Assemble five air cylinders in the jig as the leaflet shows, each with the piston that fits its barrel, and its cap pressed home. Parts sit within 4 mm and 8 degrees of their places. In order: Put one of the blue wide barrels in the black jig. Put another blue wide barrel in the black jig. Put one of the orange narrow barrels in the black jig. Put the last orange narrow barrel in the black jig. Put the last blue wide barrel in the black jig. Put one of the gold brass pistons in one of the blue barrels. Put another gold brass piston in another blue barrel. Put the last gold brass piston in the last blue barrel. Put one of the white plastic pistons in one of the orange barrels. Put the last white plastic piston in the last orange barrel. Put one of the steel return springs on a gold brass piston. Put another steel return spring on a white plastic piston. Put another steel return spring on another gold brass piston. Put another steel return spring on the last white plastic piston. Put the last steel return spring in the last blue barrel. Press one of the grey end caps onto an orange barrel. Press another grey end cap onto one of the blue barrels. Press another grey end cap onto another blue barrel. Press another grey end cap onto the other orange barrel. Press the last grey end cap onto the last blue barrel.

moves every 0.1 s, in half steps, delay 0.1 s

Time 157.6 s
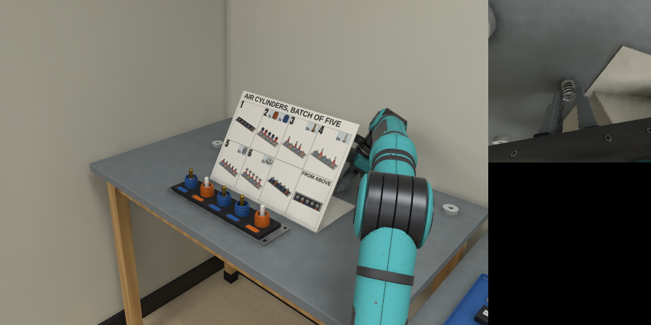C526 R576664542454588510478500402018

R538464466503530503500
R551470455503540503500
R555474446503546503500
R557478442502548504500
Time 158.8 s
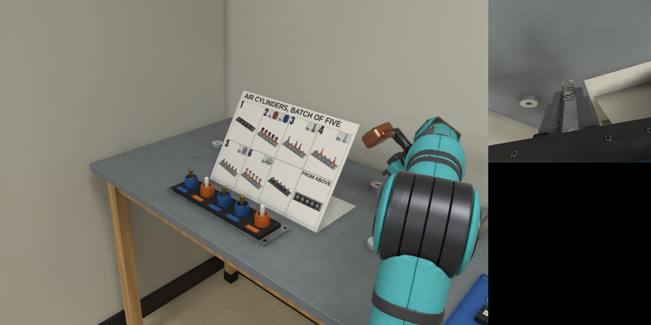C526 R599653513469586541420499440018

R492464376501546498500
R470464386501542498500
R450466401499538497500
R427470420498534499500
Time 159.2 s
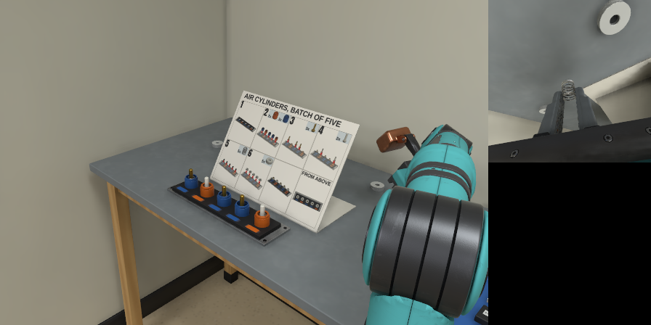C526 R599648492481585549407500464018

R407470437498532499500
R389472453500530500500
R378474467500530500500
R369478488500528500500
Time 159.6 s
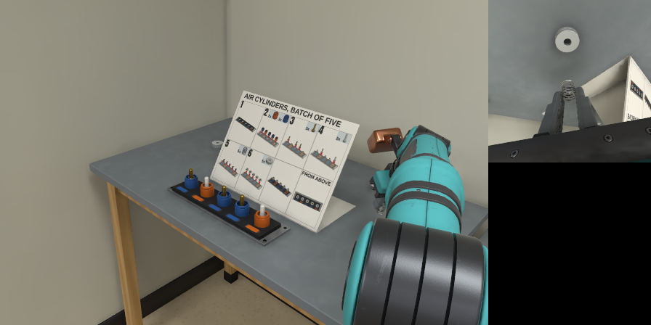C526 R585643481491586551401500484018

R365480507500528500500
R363484523500526500500
R363488533500526500500
R364492540500526502500
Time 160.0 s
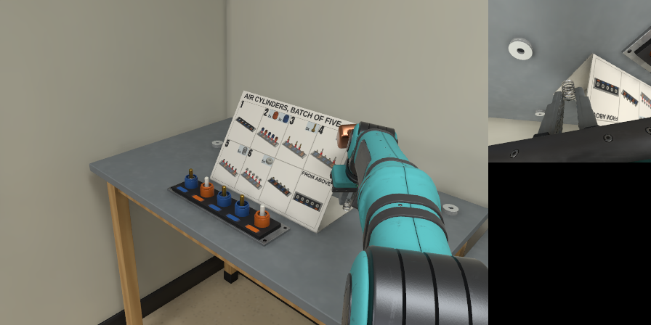C526 R563640481501586551400500500018

R364496545498524502500
R365500549498524502500
R367500552498524500500
R368502552498524500500
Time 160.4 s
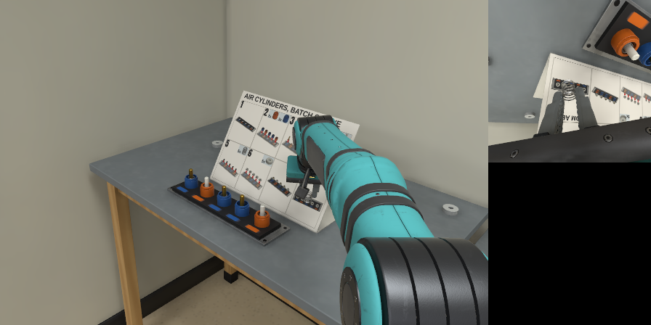C526 R540640488508587549401500515018

R369504553496524501500
R368506555497522503500
R372506552497522503500
R394508543497518503500
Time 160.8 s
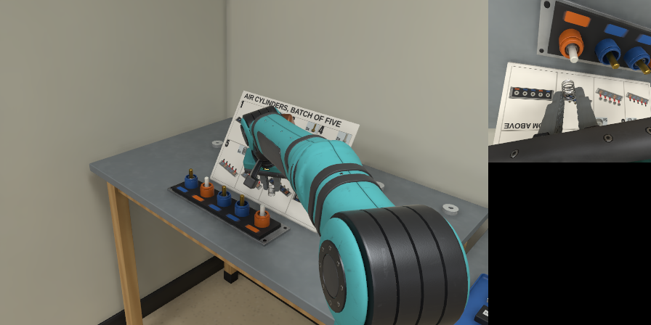C526 R518641498515587546404500529018

R424512530498514501500
R459510516498508501500
hold
hold
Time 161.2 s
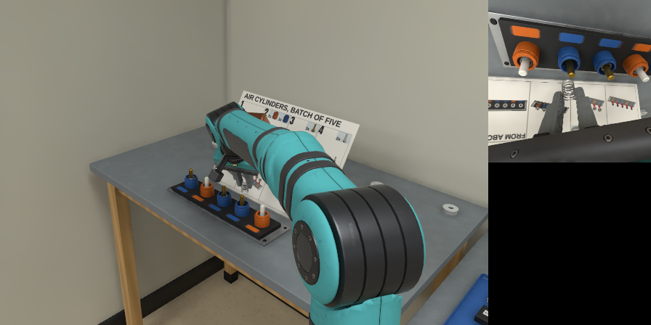C526 R503643504518588543408500538018

hold
R496502497
R495508498
R495520498
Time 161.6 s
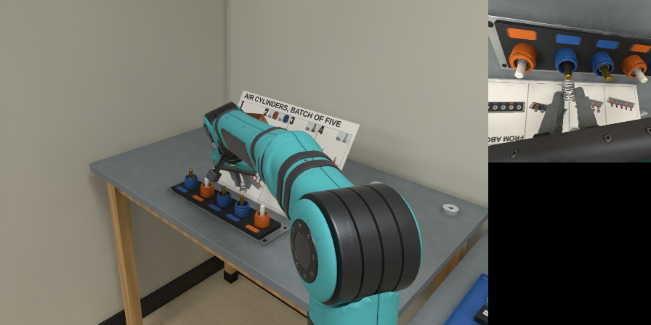C526 R503643504518589543408500538018

R497530499
R497538499
R499540498
R497538499
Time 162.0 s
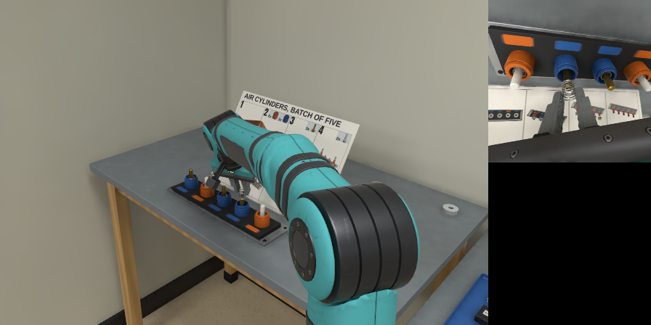C526 R502649505518588543408500538018

R499536498
R499524498
hold
hold
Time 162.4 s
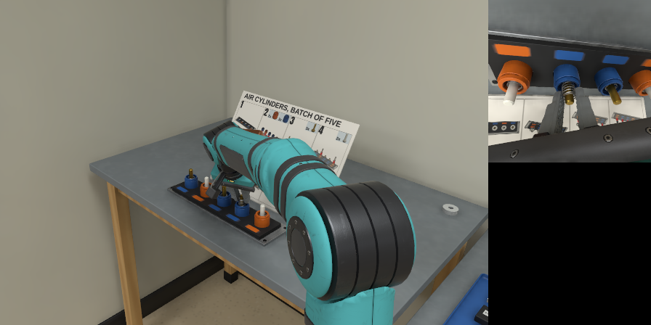C526 R502655505518588543408500538018

hold
R498496496500500500516
hold
hold
R499498498
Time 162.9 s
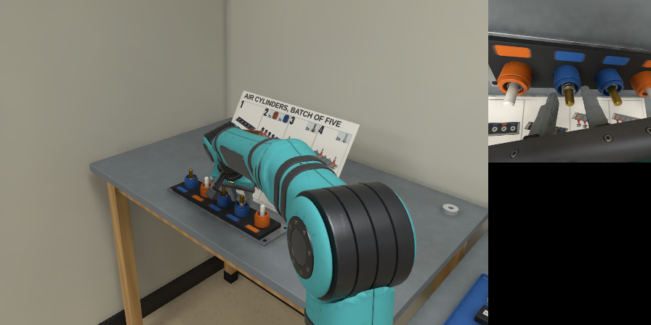C526 R502655505518589543408500538034

hold
hold
hold
R499474498
R501454497
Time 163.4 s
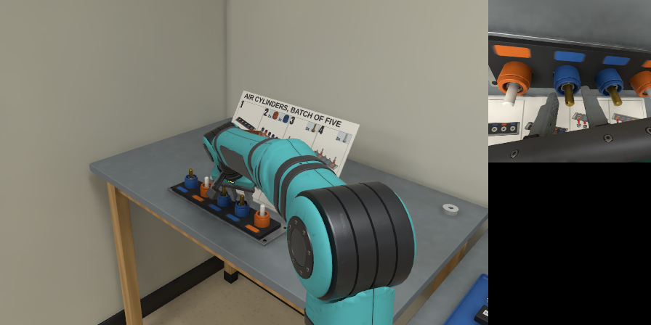C526 R502655505518589543408500538034

R508442494502502499500
R518450487502506499500
R543462475500514500500
R570470461500522500500
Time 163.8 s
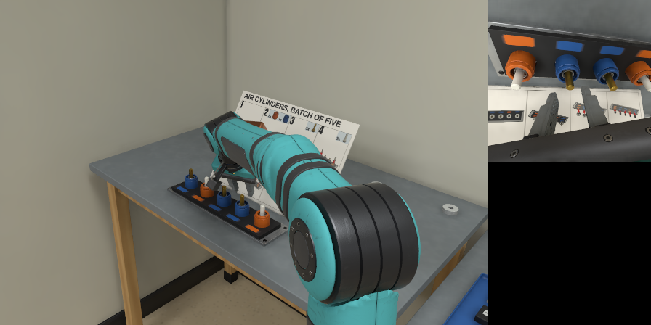C526 R504647504519588543408500539034

R600472444500530500500
R616474433500534500500
R622476427502538499500
R626482425500538500500
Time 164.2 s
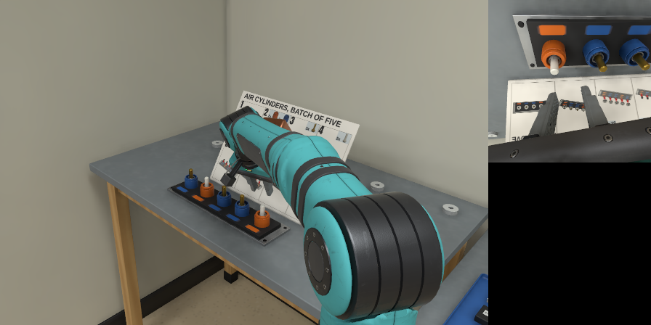C526 R518643497524588540415499552034

R626484431499538498500
R628488437497538500500
R630492447494538503500
R631496456492536506522
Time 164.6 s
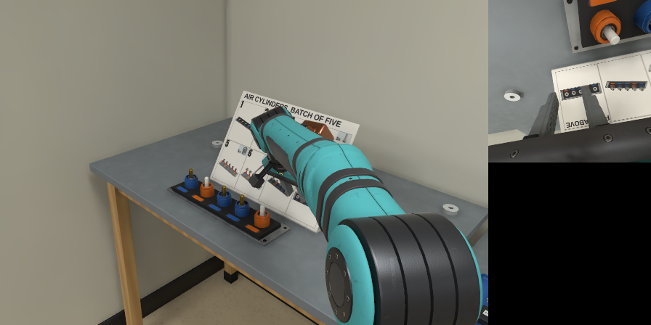C526 R539640485532589534428499570034

R631500468490532509500
R626504482489530512500
R624512500489526517500
R622518516487526520500
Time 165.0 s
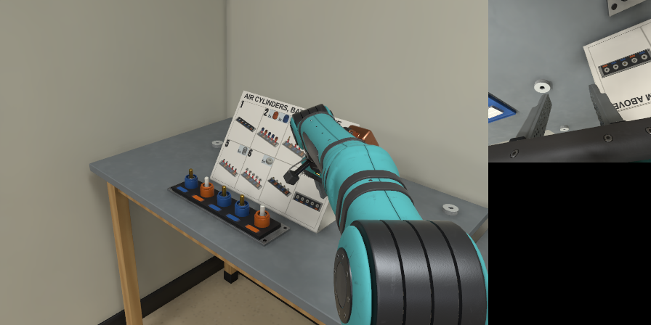C526 R561641479532592523443499582056

R621524531485524526500
R619530541483522527500
R616530551485522530500
R612528558487522529500
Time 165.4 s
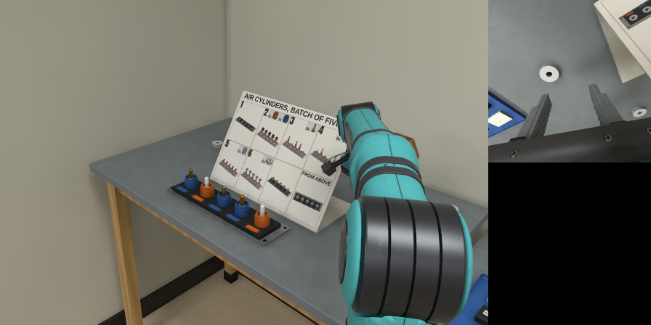C526 R581645484521597511456499590056

R604526562488524528500
R594526567490524524500
R575526570493524519500
R559524570498524514500
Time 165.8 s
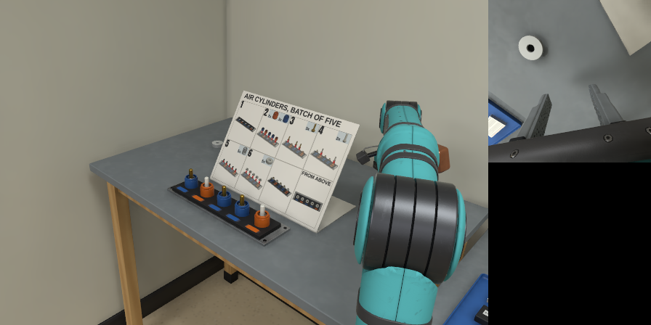C526 R599650494505600502468500595056

R542520577499524510500
R534516585498524508500
R521516601499528504500
R507516615500532502500
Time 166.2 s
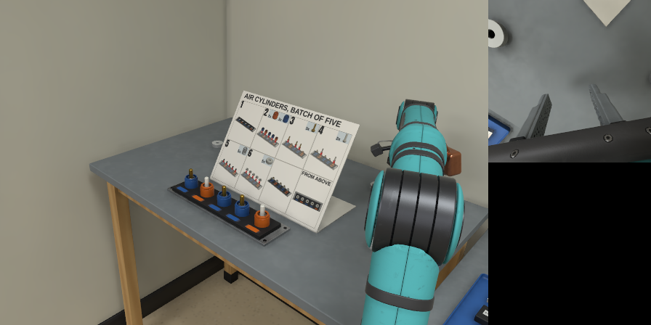C526 R608654507497600500482500598056

R498516627500536498500
R493514634500536496500
R493518634500536496500
R490518630502534496500
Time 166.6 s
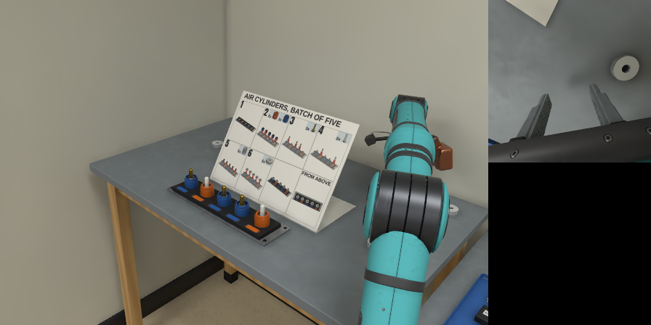C526 R609657528497600499502501600056

R489520603502528496500
R491520574502522496500
R494512537
hold
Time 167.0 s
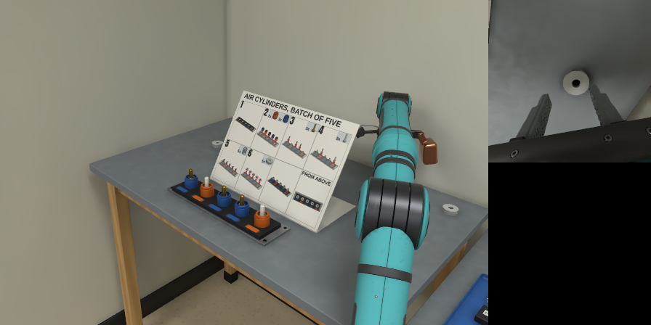C526 R608661548500600500519500598056

R498498502
hold
hold
hold
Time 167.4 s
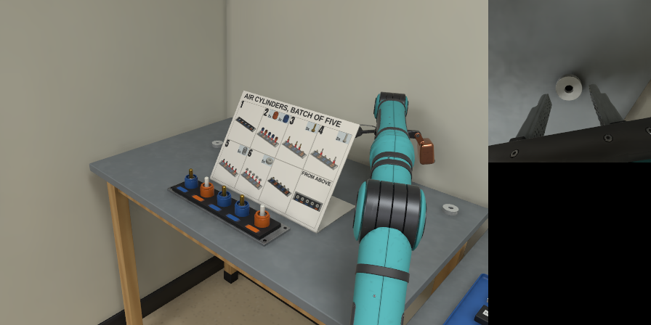C526 R608662550500600500522500598056

R497502497
R495506497
R496516499
R496524499
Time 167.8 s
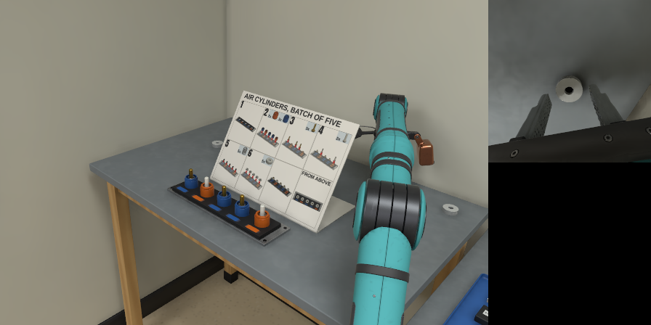C526 R607663550500600500522500598056

R498528498
R499526496
hold
hold
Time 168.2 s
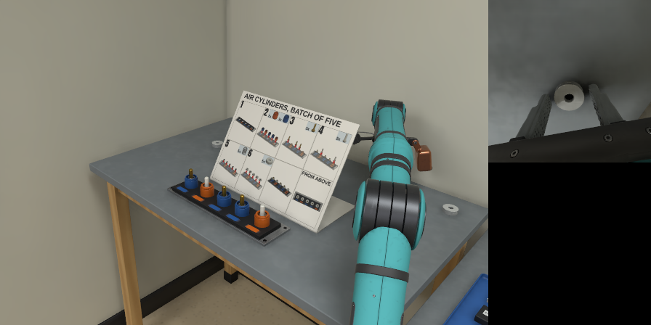C526 R607668550500600500522500598056

R499498496
R500498498500500500476
hold
R500496498
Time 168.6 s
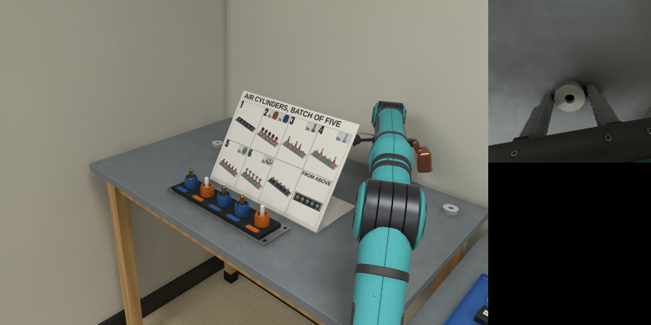C526 R607668550500600500522500598042

hold
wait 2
R498480490
R497464476
R497452441500500502500
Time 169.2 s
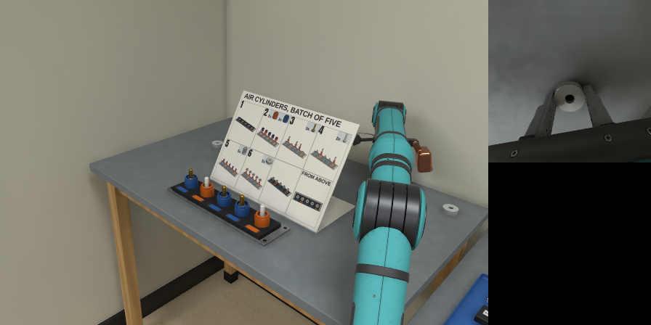C526 R607667549500600500522500598041

R497452404501502504500
R494458372501502506500
R491464359
R489472353501500504500
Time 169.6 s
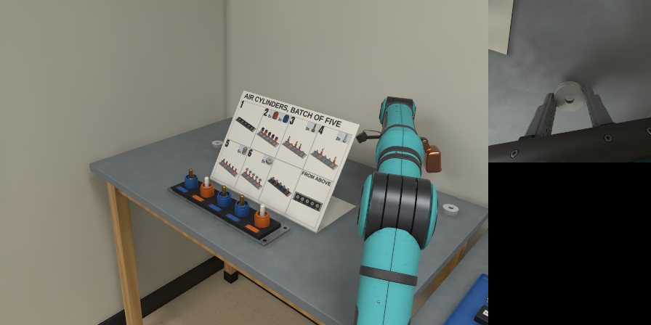C526 R607660534498600501523500597041

R490476355501500504500
R488478355501502504500
R486476356
R476474360
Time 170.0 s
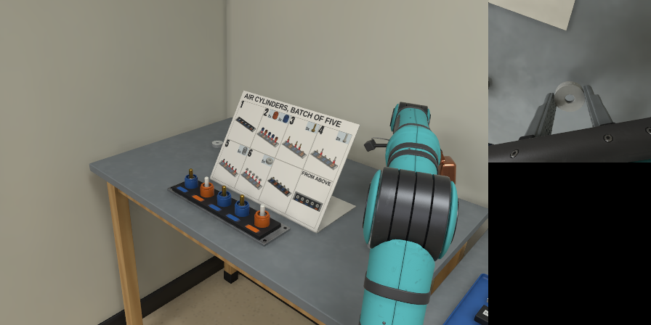C526 R605657510495600502523499597041

R459470368
R432466384498500500500
R405464403
R385466429498502500500
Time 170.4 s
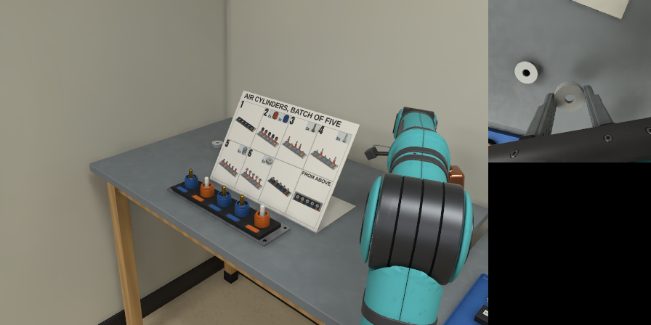C526 R597652488495600502524499597041

R371468450
R365470467500502500500
R362472476500502500500
R363476487500502498500
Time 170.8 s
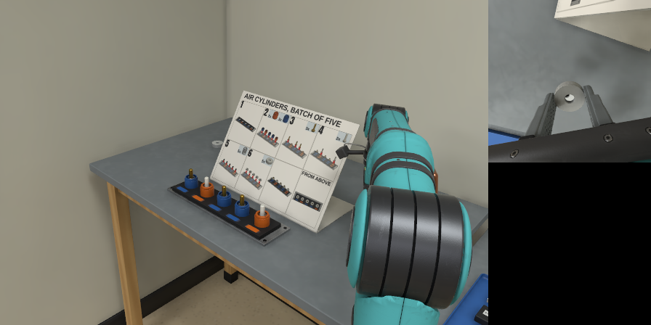C526 R576647480496600501525500597041

R363480495500504498500
R360484511500504498500
R359488523499504498500
R360494534
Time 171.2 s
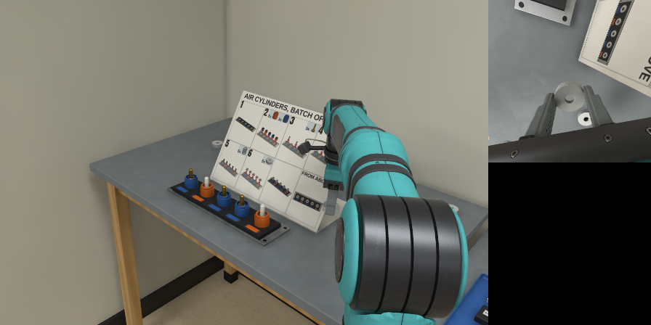C526 R553645479498600501527500596041

R360498541498502499500
R361500546499504498500
R366502547
R385510540500504500500
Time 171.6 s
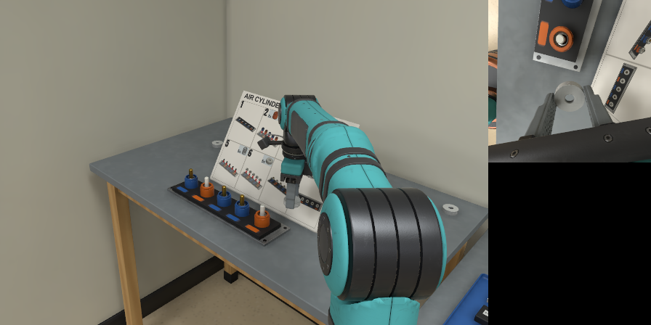C526 R530645486500600500529500596041

R411514529500502500500
R445514517
hold
hold
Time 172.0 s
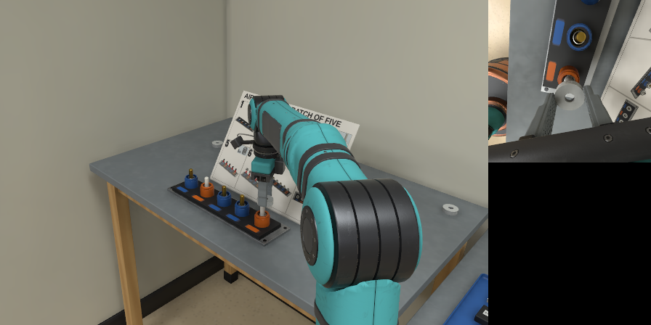C526 R516647491500600500530500595041

hold
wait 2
R497512497
R495526497
R495540497
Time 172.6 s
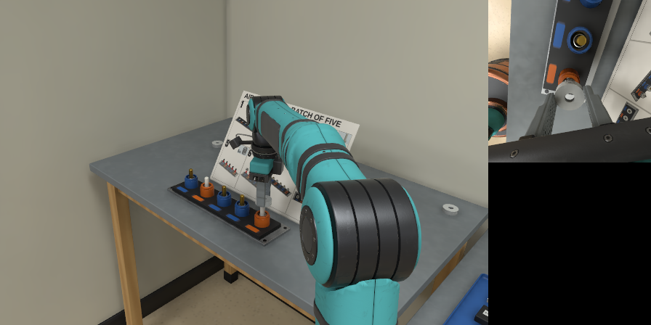C526 R516647491500600500530500595041

R497544497
R499542496
R499536496
R499524496
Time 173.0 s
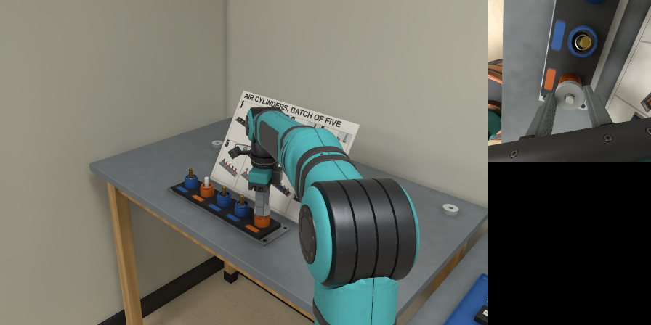C526 R515655491500600500530500595041

R499510498
R499500498
R499492496
R499490496
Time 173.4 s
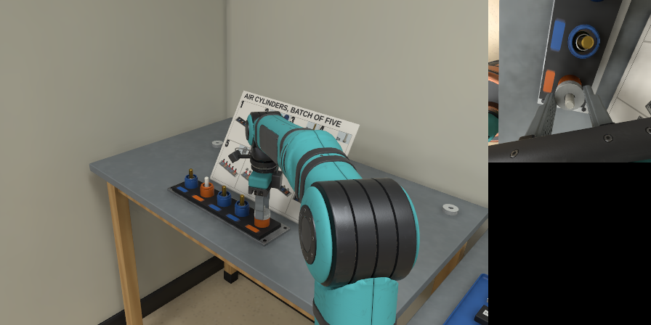C526 R515657491500600500530500595041

hold
hold
hold
hold
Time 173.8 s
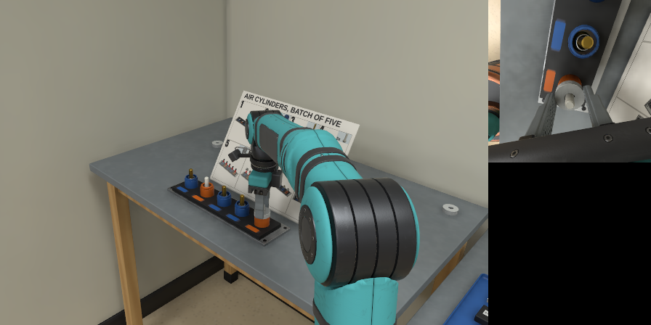C526 R515656491500600500530500595041

R499500498
R499504498
hold
R499502498500500500515
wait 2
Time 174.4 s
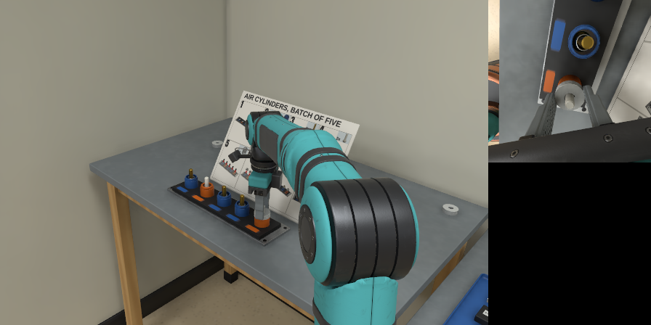C526 R515656491500600500530500595046

hold
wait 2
R499470496
R501446496
R518434490
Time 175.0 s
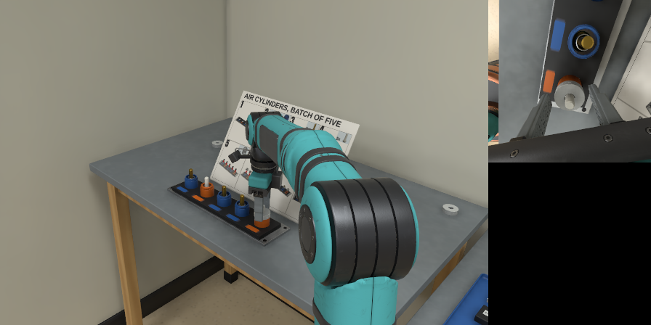C526 R515656491500600500530500595056

R542444481
R580460469501500502500
R608468458
R629476451501500502500
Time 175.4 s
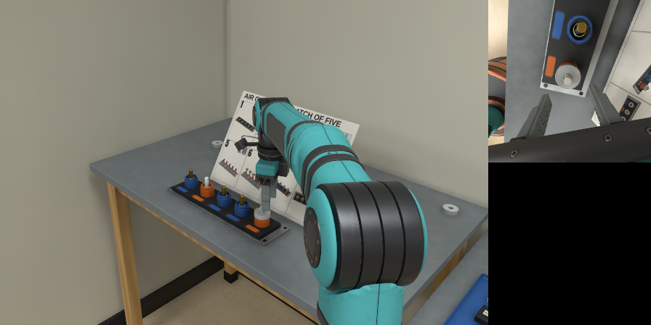C526 R521647489500600500530500595056

R636484452501500502500
R637488455501498502500
R637490462
R640494474501498502500
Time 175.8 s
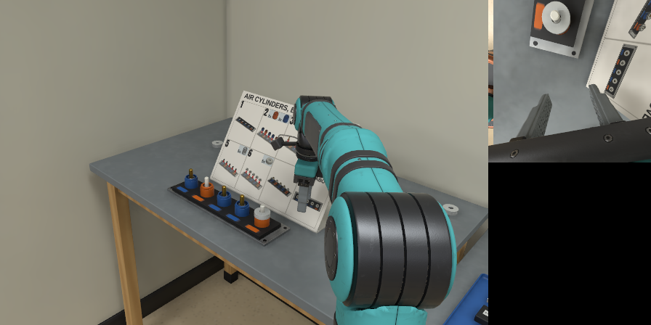C526 R543644481497600501530500596056

R643502489
R645508505
R642512517500498500500
R641514527
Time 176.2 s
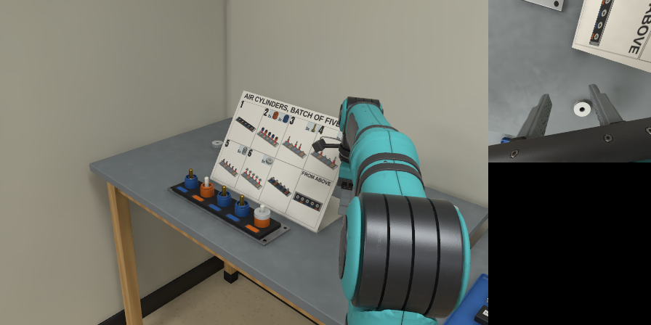C526 R567644479496600501529500596056

R640518537
R638520546
R635522551
R633524558
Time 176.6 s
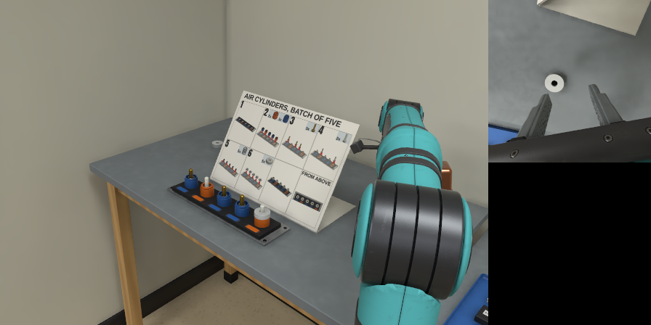C526 R591647484495600501528500596056

R629526561
R629526566501502496500
R627526566
R627526568500502494500
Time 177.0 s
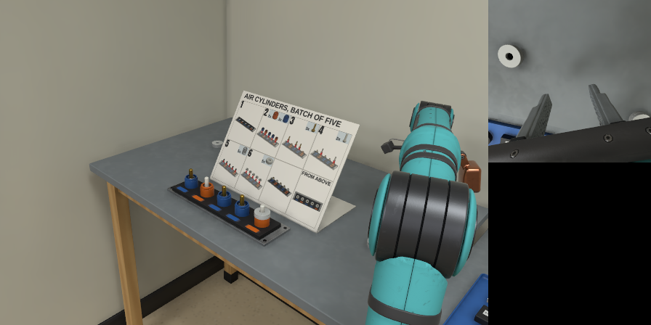C526 R613651495495600501528501596056

R626528570498502494500
R625528572
R620528569499502496500
R603530559501502496500
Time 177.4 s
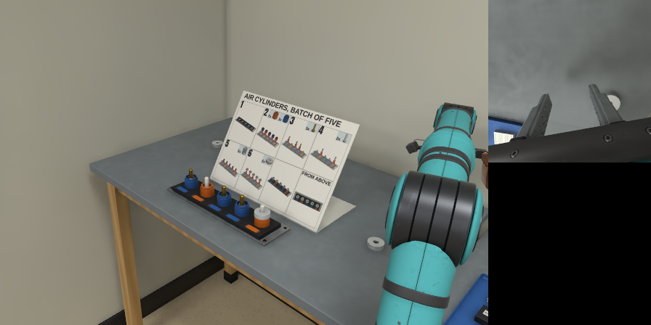C526 R634656507498600500529501596056

R578530543
R545520524
hold
hold
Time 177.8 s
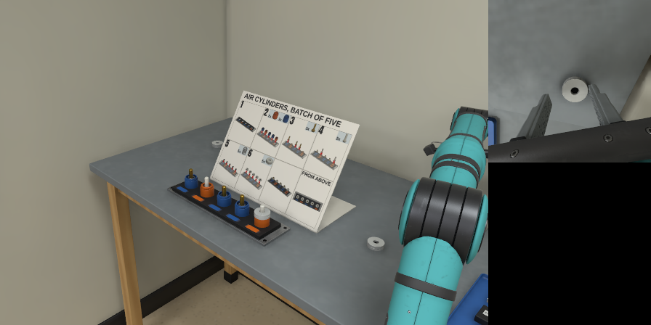C526 R649661515499600500530500595056

hold
R499498498
hold
hold
R500502500
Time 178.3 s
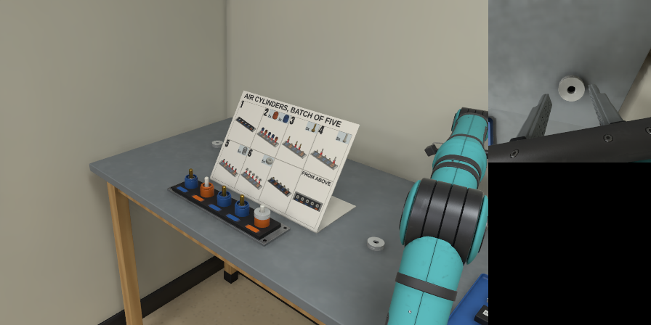C526 R650662516500600500530500595056

R503508501
R503520501
R500526500
R499528498
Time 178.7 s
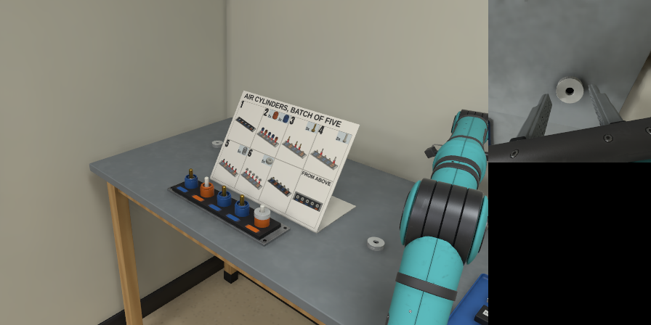C526 R650664516500600500530500595056

R497522499
R499512498
R499504498
hold
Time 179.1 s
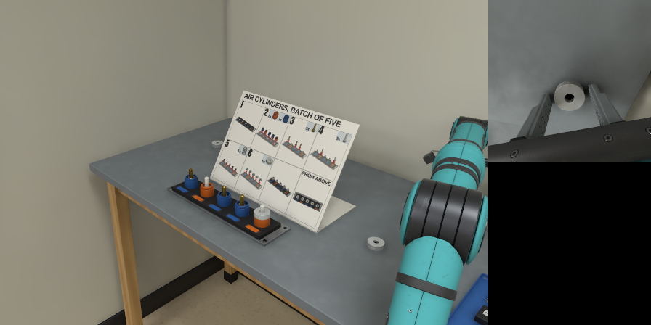C526 R650668516500600500530500595056

hold
R499496498500500500477
hold
hold
hold
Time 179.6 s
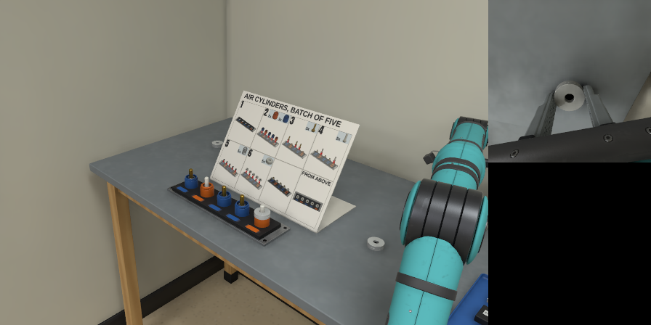C526 R650668516500600500530500595041

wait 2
R492480494
R481464487
R451450471
R419448456501498502500
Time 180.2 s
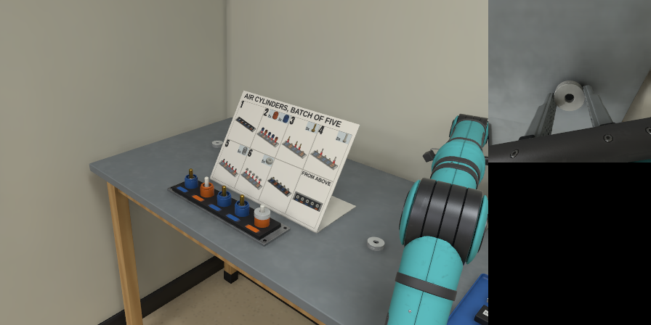C526 R649665515500600500530500595041

R394450441501498504500
R383454434502498506500
R381460432502498506500
R379462432
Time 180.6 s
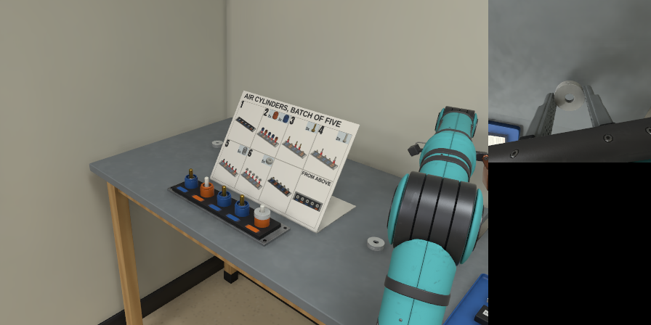C526 R632658506498600501529500596041

R378464432499496504500
R376464432
R376464432
R374464436501498502500
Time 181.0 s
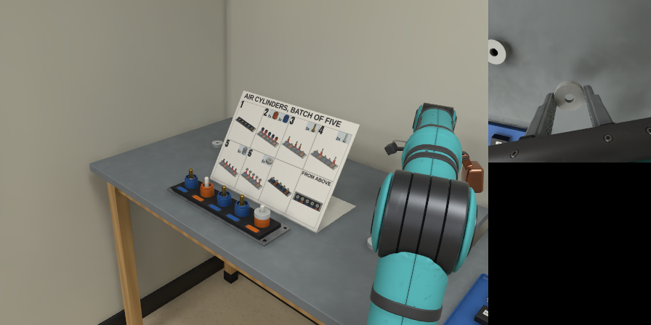C526 R611652495496600501527500596041

R373462440
R371464445
R368464451
R366466458
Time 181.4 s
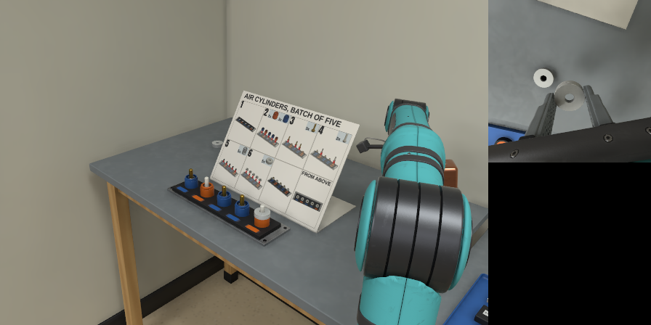C526 R590646485496600501527500596041

R363472469
R360478480500502500500
R356486498
R356490513
